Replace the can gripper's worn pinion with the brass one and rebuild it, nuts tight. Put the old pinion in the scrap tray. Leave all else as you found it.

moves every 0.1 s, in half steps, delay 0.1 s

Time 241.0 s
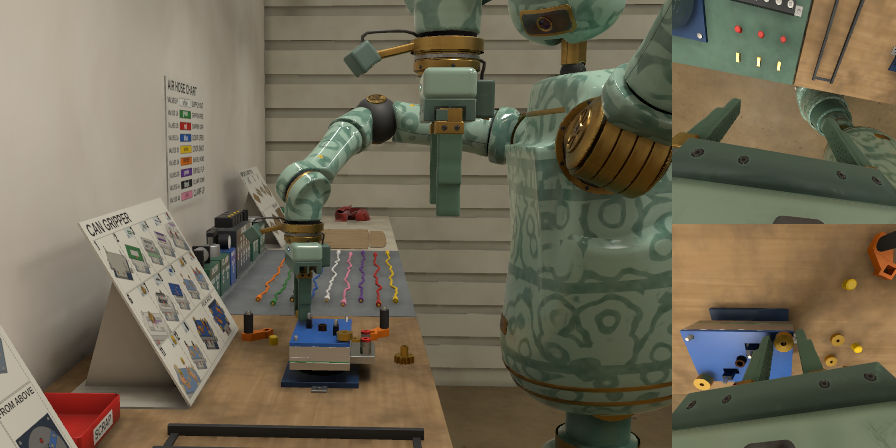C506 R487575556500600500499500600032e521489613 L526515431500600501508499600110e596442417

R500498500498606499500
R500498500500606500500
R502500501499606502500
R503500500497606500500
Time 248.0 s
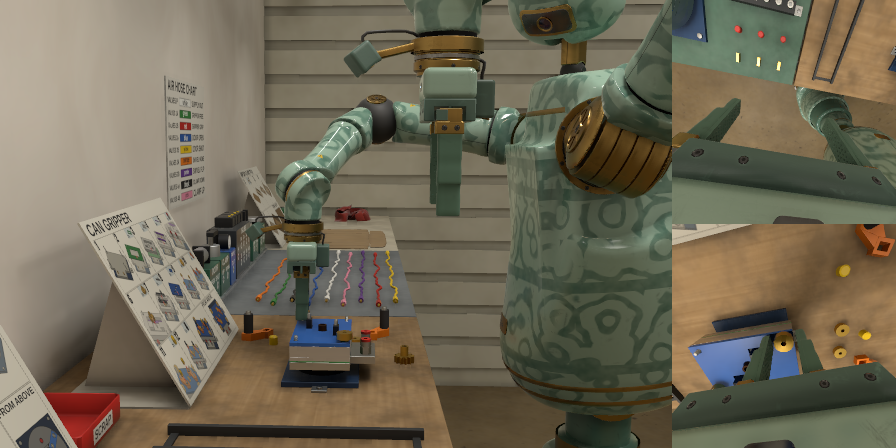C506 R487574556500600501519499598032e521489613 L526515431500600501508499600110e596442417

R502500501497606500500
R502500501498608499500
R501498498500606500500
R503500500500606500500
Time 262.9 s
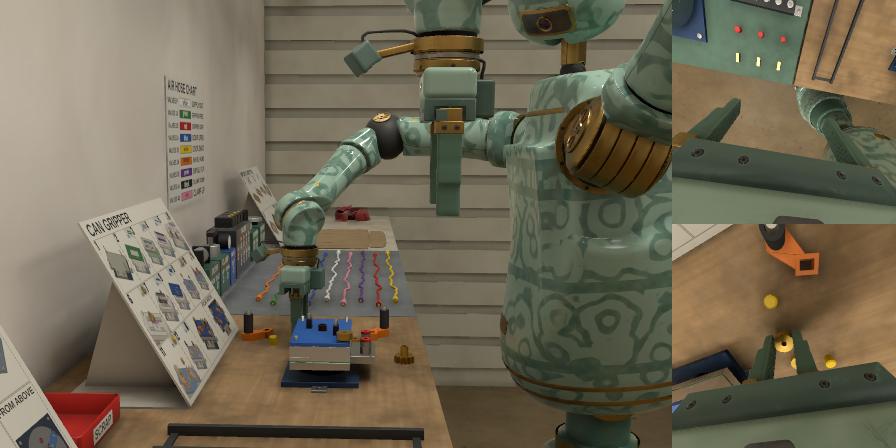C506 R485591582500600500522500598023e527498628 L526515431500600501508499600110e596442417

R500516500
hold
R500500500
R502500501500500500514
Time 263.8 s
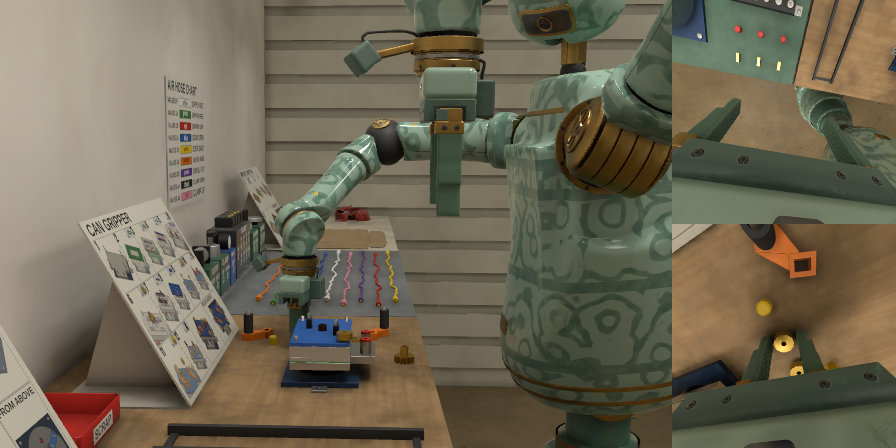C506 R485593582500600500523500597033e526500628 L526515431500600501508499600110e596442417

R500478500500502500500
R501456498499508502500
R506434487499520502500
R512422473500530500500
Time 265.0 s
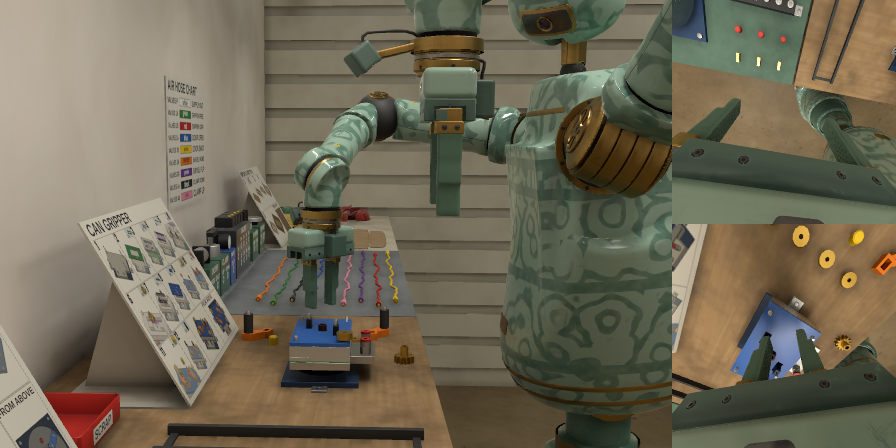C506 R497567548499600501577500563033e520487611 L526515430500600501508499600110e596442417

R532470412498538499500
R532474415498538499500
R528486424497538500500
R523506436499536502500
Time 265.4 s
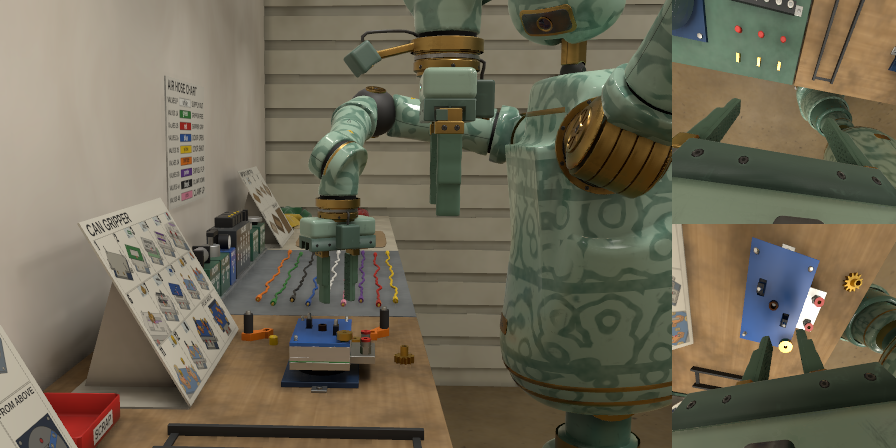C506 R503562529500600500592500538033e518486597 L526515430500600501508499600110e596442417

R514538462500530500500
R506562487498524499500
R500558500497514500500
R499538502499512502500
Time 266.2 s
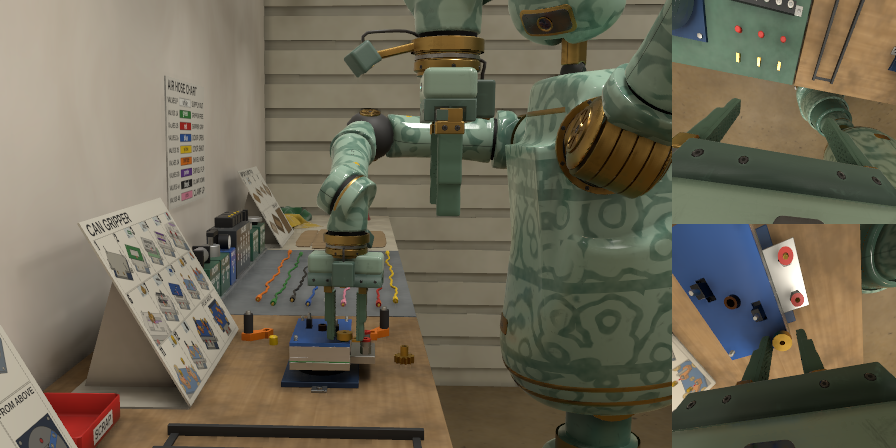C506 R505575524500600500594500467033e516498592 L526515430500600501508499600110e596442417

R500498500497608500500
R501498498499608502500
R503500500500610500500
R502500501500610500500
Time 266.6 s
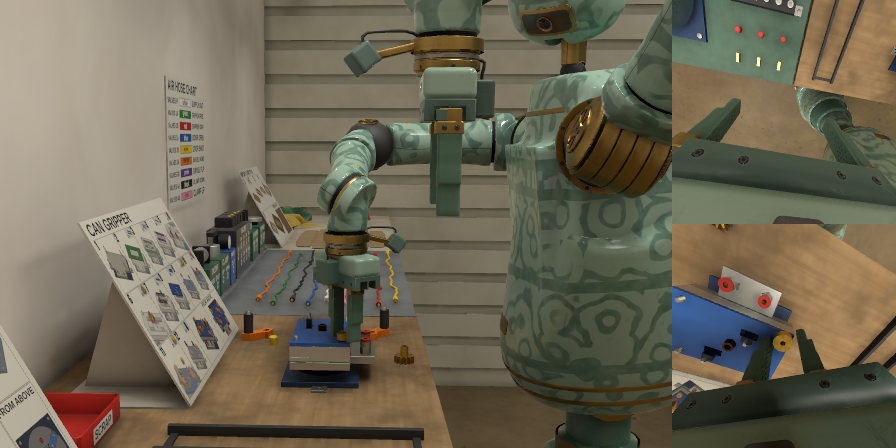C506 R505575524500600500539500408033e516502594 L526515430500600501508499600110e596442417

R500500500498608499500
R500498500498608499500
R500500500500608500500e502532504
R500500500500608500500
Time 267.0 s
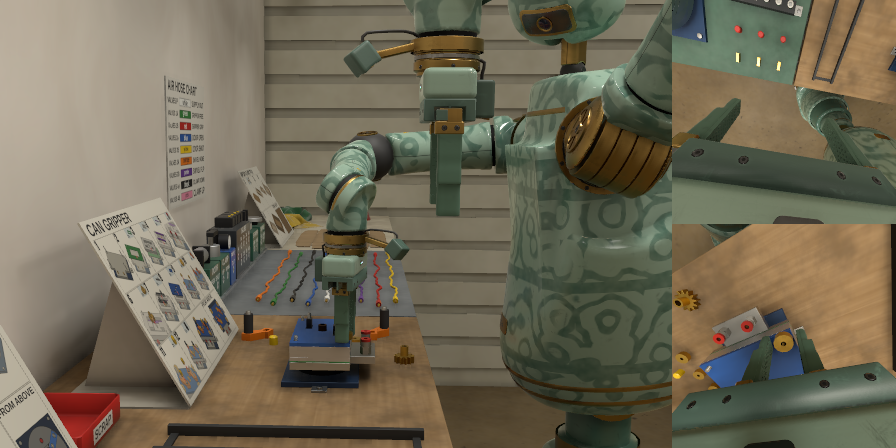C506 R505575524500600500458500409033e517508595 L526515431500600501508499600110e596442417

R500500500500608500500
R500498500500600500500
R503500500500562500500
R500500500500522500500
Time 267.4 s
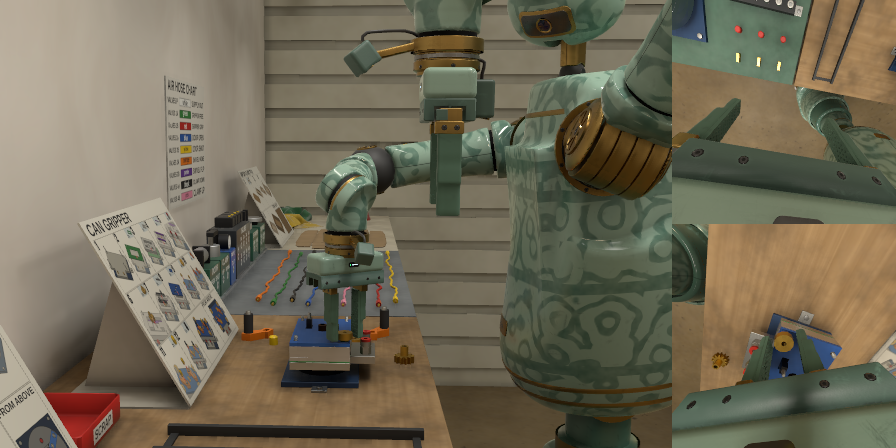C506 R505574524499600500410500456033e517514595 L526515430500600501508499600110e596442417

hold
hold
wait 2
R502500501500500500467
hold
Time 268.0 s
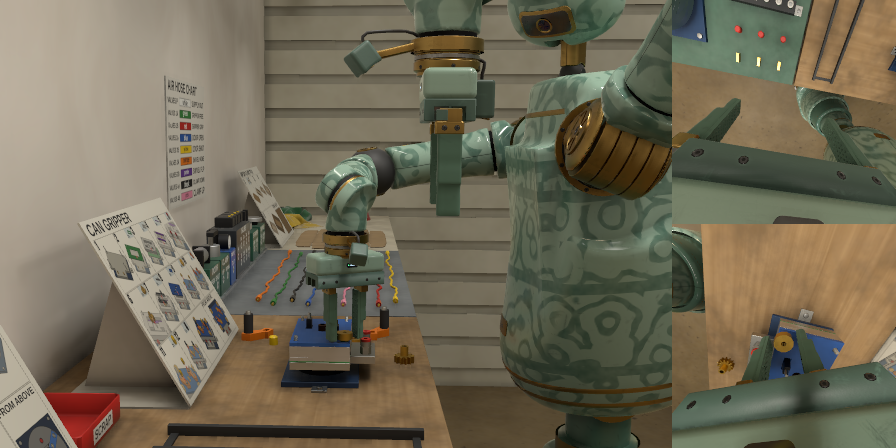C506 R505575524500600500410500457033e517514595 L526515430500600501508499600110e596442417

R500500500
hold
R500500500500492500500
R500500500500454500500
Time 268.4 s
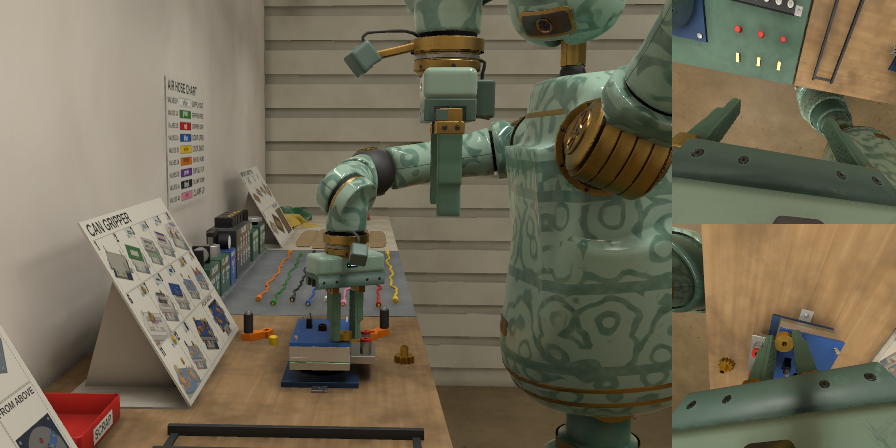C506 R505575524500600500411500455023e517514595 L526515431500600501508499600110e596442417

R500500500500414500500
R500500500500396500500
R500500500502394501500
R500500500500392503500
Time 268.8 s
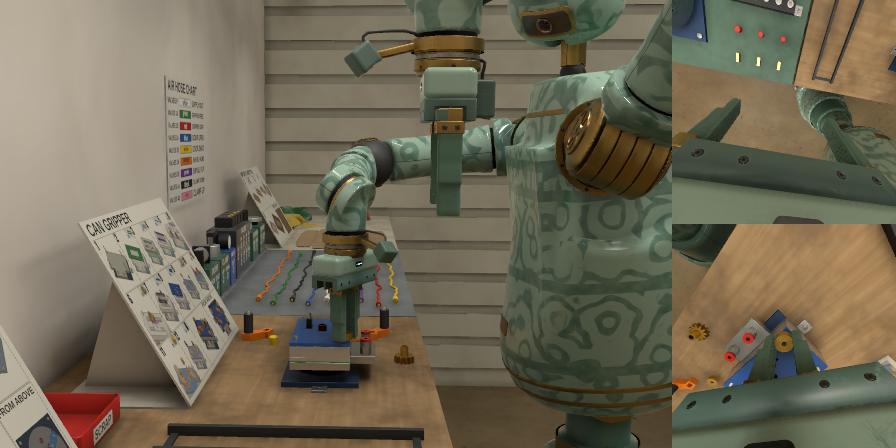C506 R505575524500600500463500407023e516508594 L526515431500600501508499600110e596442417

R501500498500394503500
R501500498500394500500
R501500498500392500500
R501500498502392501500
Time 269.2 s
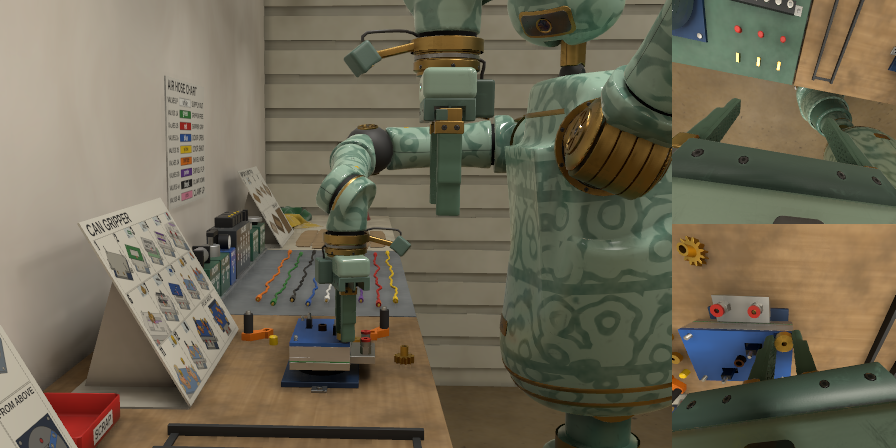C506 R505575525500600500542500409022e516502594 L526515431500600501508499600110e596442417

R501500498502394501500
R501500498500394500500
R501500498499392502500
R501500498499392502500
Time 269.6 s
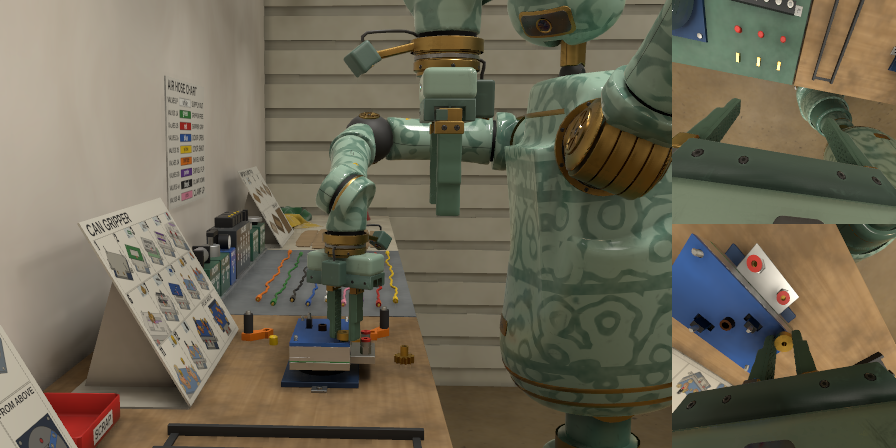C506 R505575525500600500595500468022e516497592 L526515431500600501508499600110e596442417

R501500498502394501500
R501500498502394501500
R501500498502392501500
R503500497500392500500
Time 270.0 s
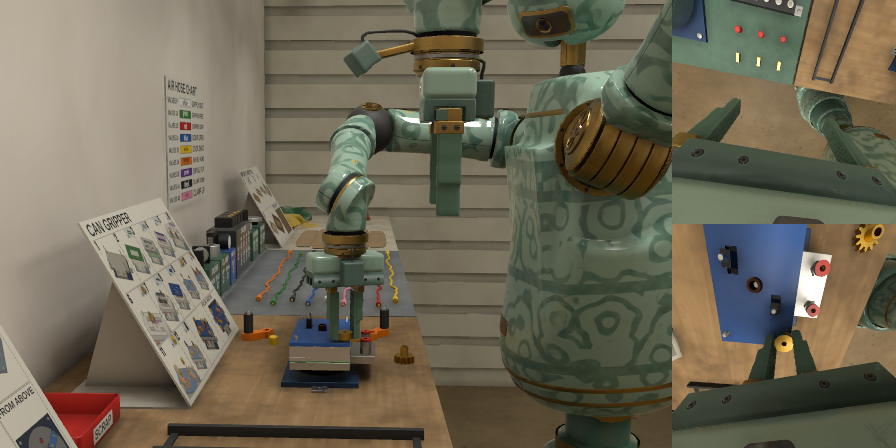C506 R505575525500600500588500548022e516493591 L526515431500600501508499600110e596442417

R503500497500394500500
R501500498500394500500
R501500498500392500500
R503500500502392501500
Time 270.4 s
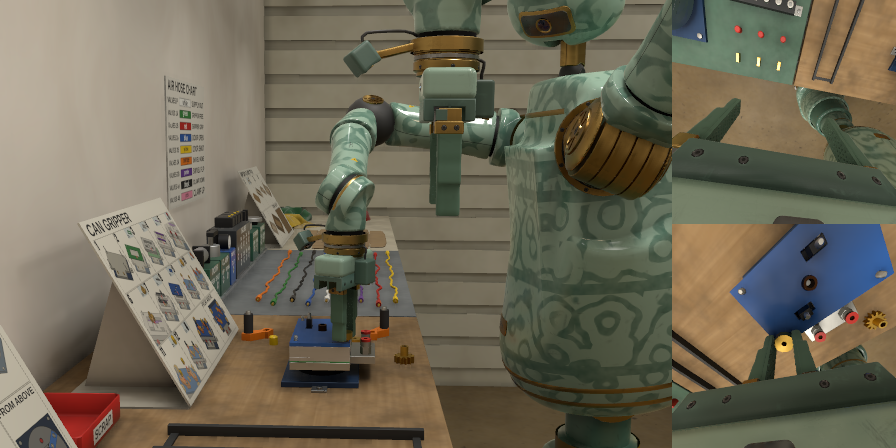C506 R504575525500600500525500597022e516490589 L526515431500600501508499600110e596442417

R503500500500394503500
R503500500502394501500
R503500500502400501514
R503500500502438501510
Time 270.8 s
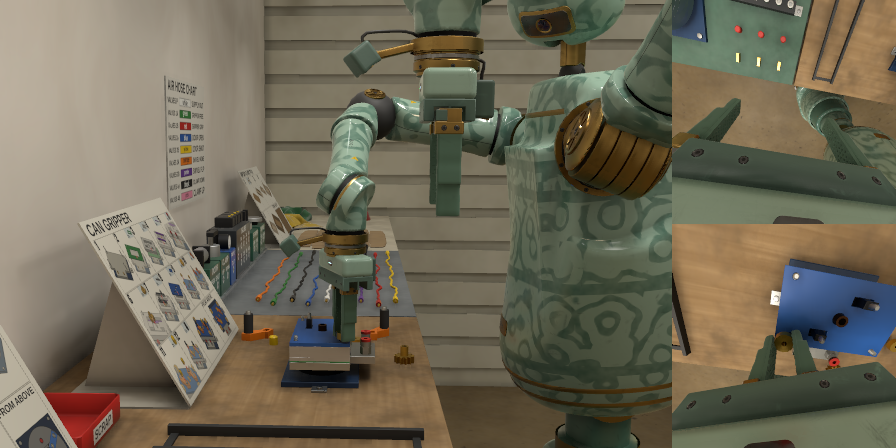C506 R505575525500600500449500586036e517487588 L526515430500600501508499600110e596442417

hold
R500500500500498500500
R500500500500508500500
R500498500500546500500
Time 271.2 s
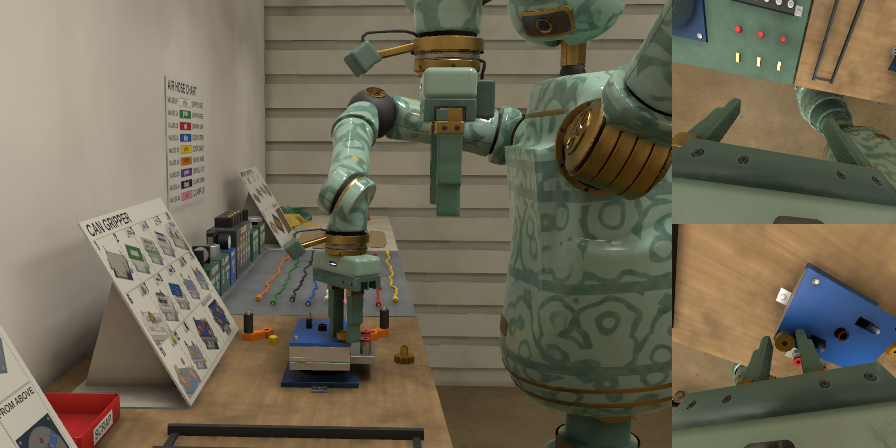C506 R505575524500600500443500582032e517487588 L526515430500600501508499600110e596442417

R500498500500584500500e498516506
R502500501498602499500
R500500503498606499500
R500500500498606499500
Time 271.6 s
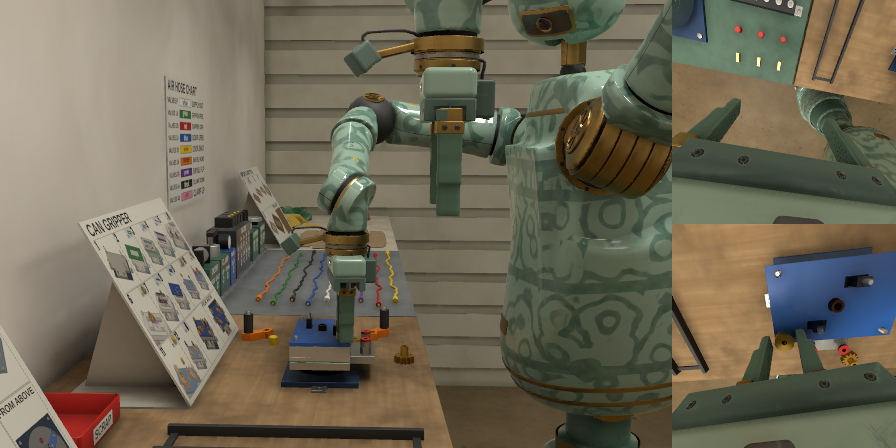C506 R505575525500600500511500599032e516490590 L526515431500600501508499600110e596442417

R500498500500606500500
R502498501500608500500
R502500501498606499500
R500500500498606499500
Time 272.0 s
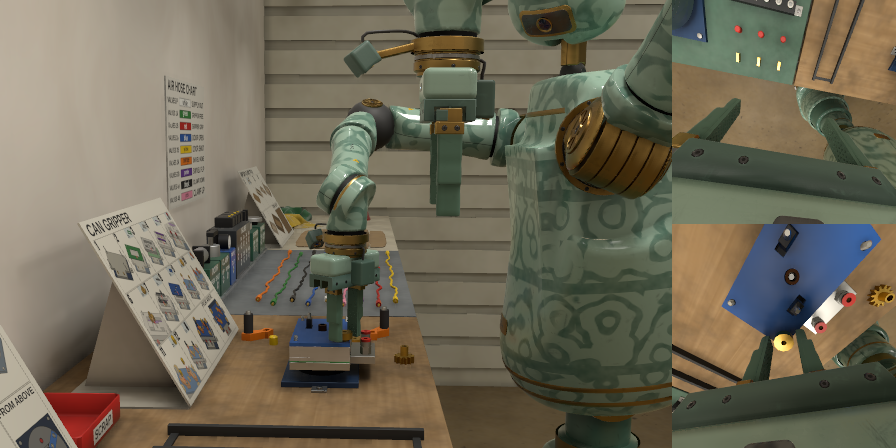C506 R505575525500600500580500560032e516493591 L526515430500600501508499600110e596442417

R501500498500606500500
R503498500500606500500
R502498501500606500500
R500500500499606502500
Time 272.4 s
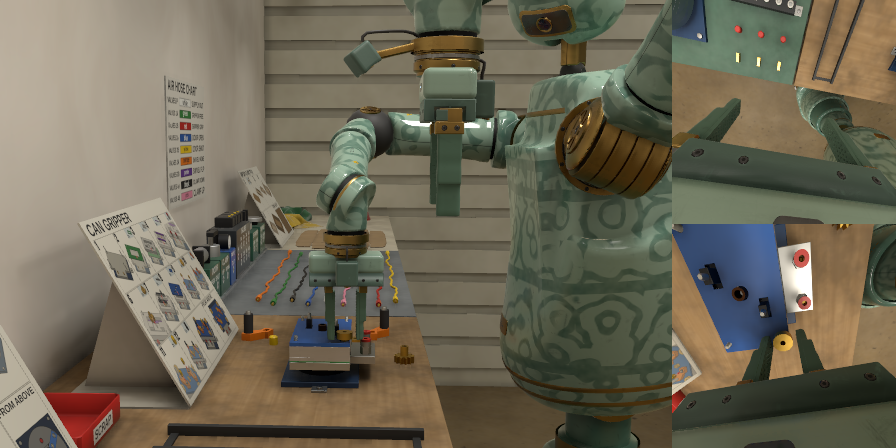C506 R505574524500600500599500484032e516496592 L526515430500600501508499600110e596442417

R500500500500606500500
R501500498498606499500
R501500498500606500500
R502500501500606500500
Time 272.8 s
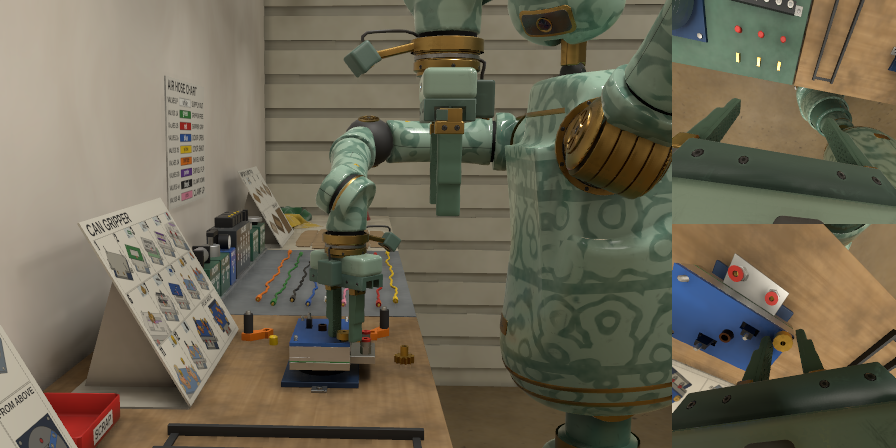C506 R505574524500600500556500417032e516501593 L526515430500600501508499600110e596442417

R500500500500606500500
R500498500500606500500
R500500500500606500500e502532507
R500500500500606500500
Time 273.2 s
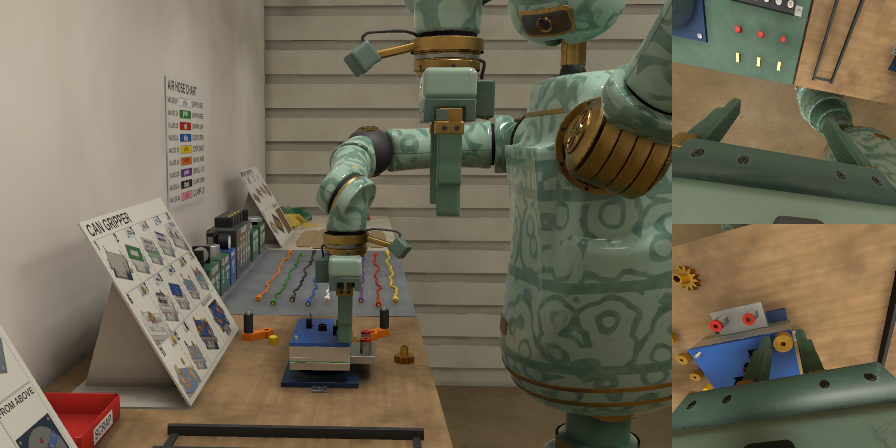C506 R505574524500600500478500402032e516506594 L526515430500600501508499600110e596442417

R500500500500606500500
R500500500500606500500
R500500500500604500500
R500500500499606502500
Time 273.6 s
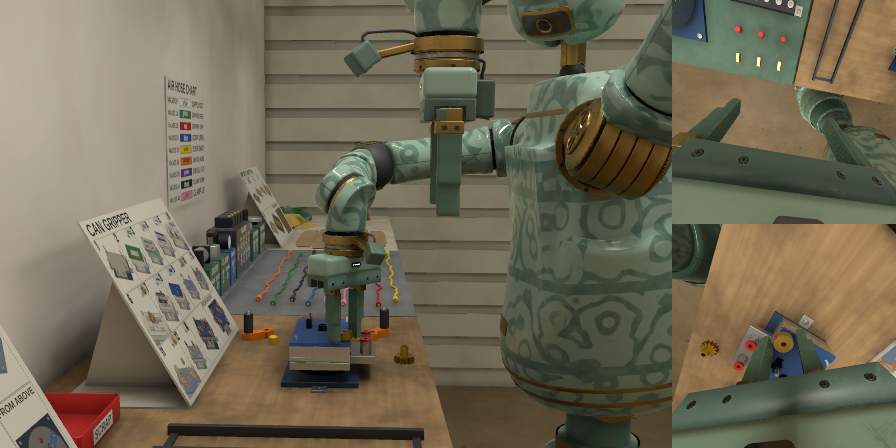C506 R505574524500600500414500448032e517512595 L526515430500600501508499600110e596442417

R500500500499606502500
R502500501498606499500
R502500501498598499500
R500500500500560500500
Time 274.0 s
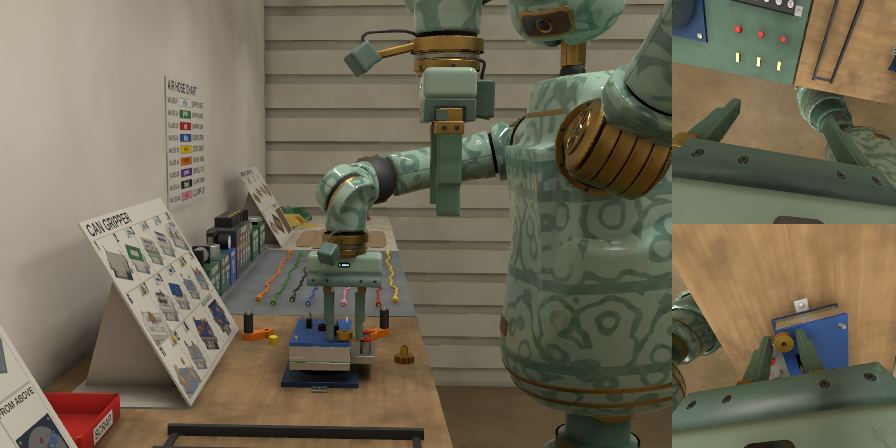C506 R505575524500600500403500525032e518519595 L526515430500600501508499600110e596442417

R500500500500520500500
hold
R502498501500500500468
hold
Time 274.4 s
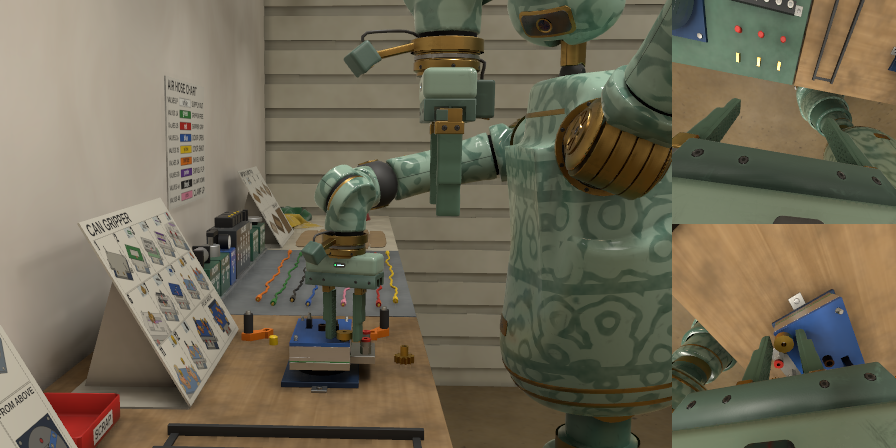C506 R505575524500600500406500533023e519520595 L526515430500600501508499600110e596442417

hold
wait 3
R500498500500454500500
R501498498502410501500
R501498498502396501500
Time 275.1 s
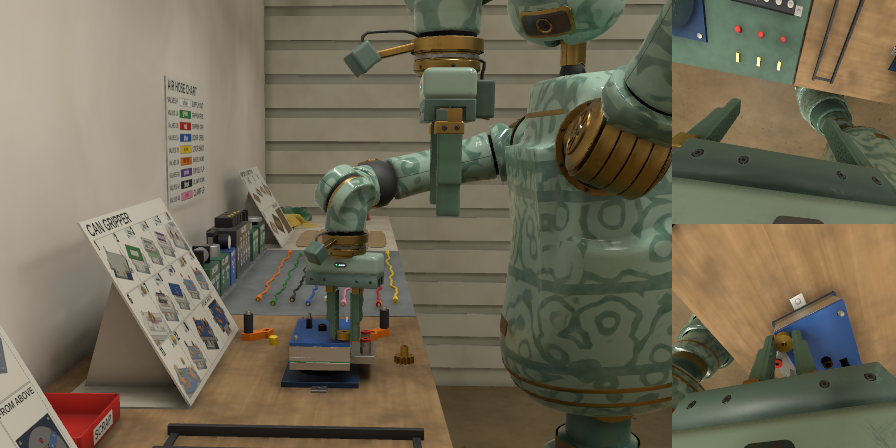C506 R505575524500600500401500510022e518517595 L526515431500600501508499600110e596442417

R501498498502394501500
R501498498502392501500
R501498498500392503500
R501498498500394503500
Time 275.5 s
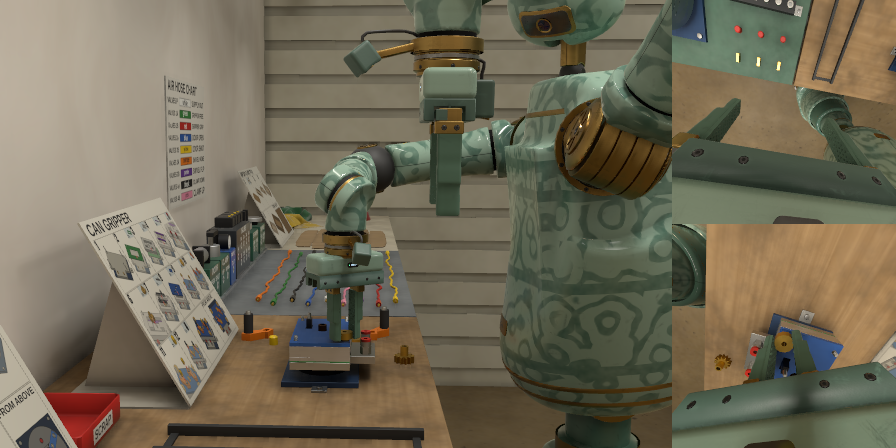C506 R505575524500600500424500435022e517510595 L526515431500600501508499600110e596442417

R501498498500394503500
R501498498502394501500
R501498498502394501500
R501498498500394500500
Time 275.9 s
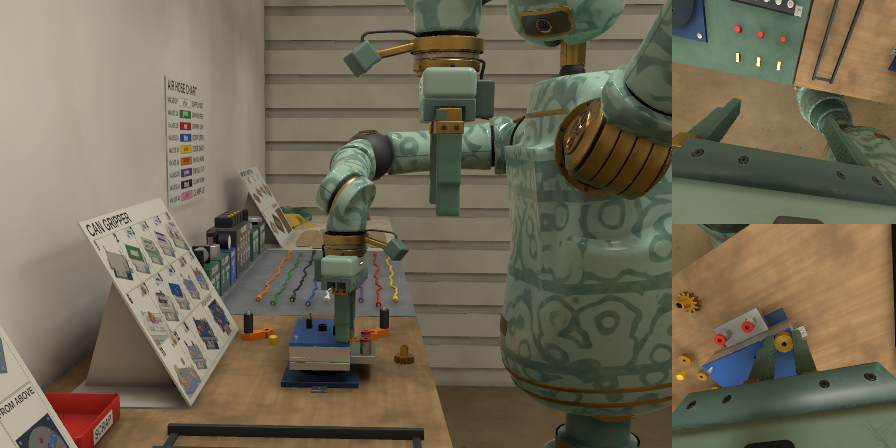C506 R505575524500600500495500400022e516504594 L526515431500600501508499600110e596442417

R501498498500394500500
R501498498500394503500
R501498498500394503500
R501498498502394501500
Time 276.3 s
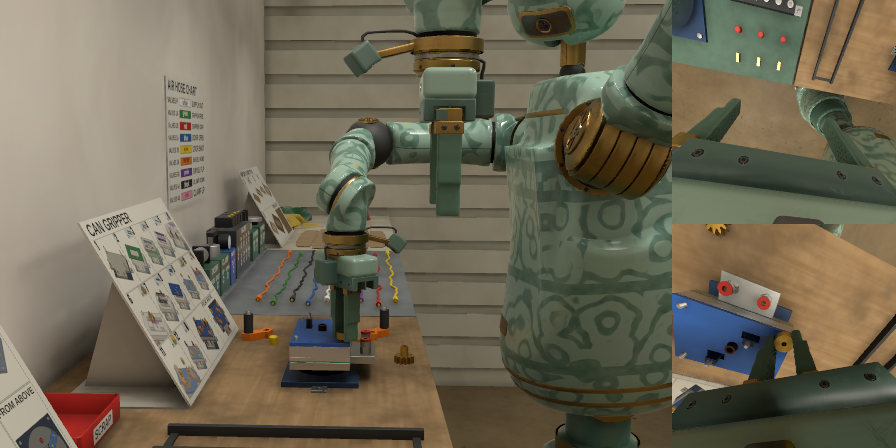C506 R505575525500600500569500427022e516499593 L526515431500600501508499600110e596442417

R501498498502394501500
R501498498502394501500
R501498498502392501500
R501498498500392503500e501490496
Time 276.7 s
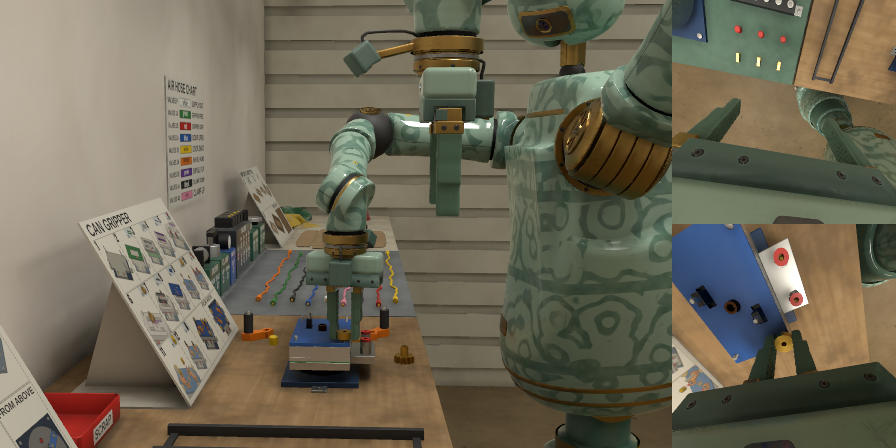C506 R505575525500600500600500500022e516494591 L526515431500600501508499600110e596442417

R501498498499394502500
R501498498500394500500
R501498498502394501500
R501498498500394503500
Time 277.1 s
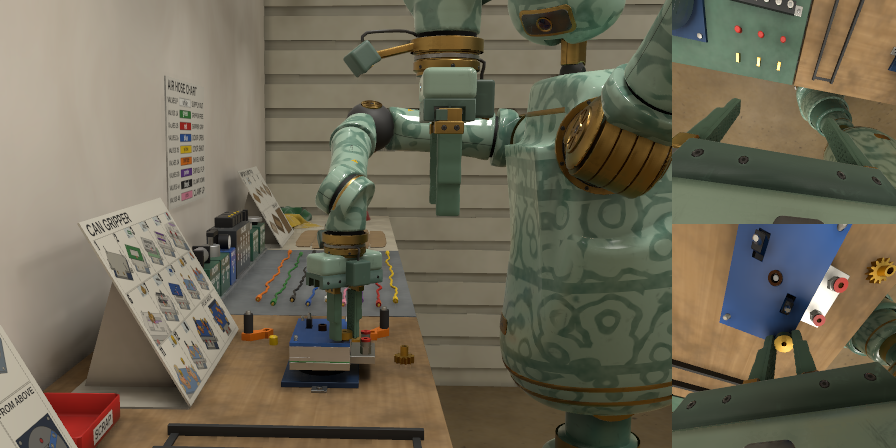C506 R505575525500600500569500573022e516491590 L526515431500600501508499600110e596442417

R501498498500394500500
R501498498500394500500
R501498498502394501500
R501498498502394501500
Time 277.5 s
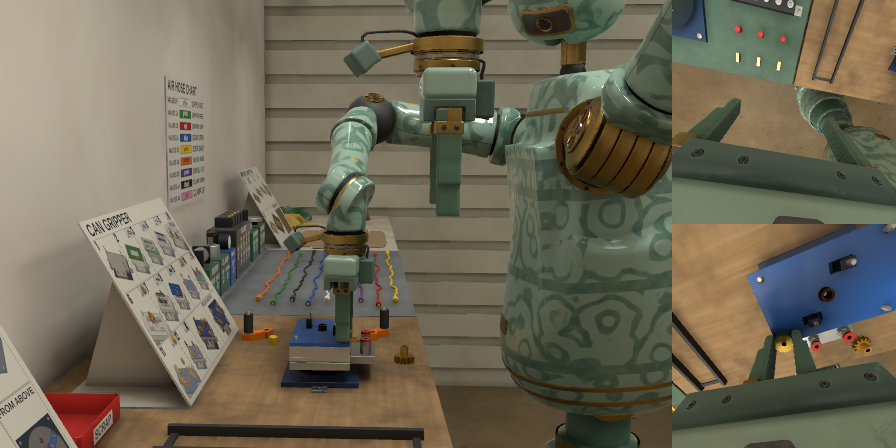C506 R505575525500600500495500600022e517489589 L526515431500600501508499600110e596442417

R501498498502402501514
R501498498502440501510
R500500500502478501500
hold
